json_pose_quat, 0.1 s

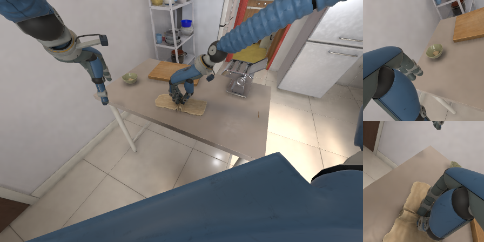R 663 -215 27, 1 2 -100, 60 80 3, 1, tips 28 65 195, 36 93 199, 7 92 198, -22 90 194. L 697 136 167, 0 0 -100, -100 0 0, 154, tips 26 17 196, 37 -167 198, 7 -168 200, -22 -169 194. Camera 94 -27 521, 63 -21 -75, -32 -95 0
{"right": {"position": [0.663, -0.215, 0.027], "rotation": [0.004, 0.315, 0.949, 0.013], "gripper": 0.001, "thumb": [0.028, 0.065, 0.195], "index": [0.036, 0.093, 0.199], "middle": [0.007, 0.092, 0.198], "ring": [-0.022, 0.090, 0.194]}, "left": {"position": [0.697, 0.136, 0.167], "rotation": [0.000, 0.707, -0.707, -0.002], "gripper": 0.154, "thumb": [0.026, 0.017, 0.196], "index": [0.037, -0.167, 0.198], "middle": [0.007, -0.168, 0.200], "ring": [-0.022, -0.169, 0.194]}}

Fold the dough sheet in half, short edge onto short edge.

{"right": {"position": [0.663, -0.217, 0.028], "rotation": [0.004, 0.316, 0.949, 0.011], "gripper": 0.000, "thumb": [0.030, 0.088, 0.186], "index": [0.036, 0.076, 0.193], "middle": [0.007, 0.086, 0.195], "ring": [-0.022, 0.088, 0.194]}, "left": {"rotation": [0.000, 0.707, -0.707, -0.001]}}
